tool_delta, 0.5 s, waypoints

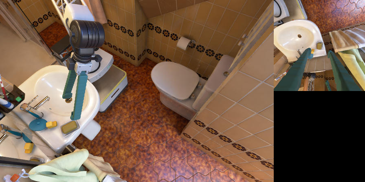R -358 724 323, -43 87 -25, 50 0 -87, 110. Camera 952, -3 88 48, 100 3 0

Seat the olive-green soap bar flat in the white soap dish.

done
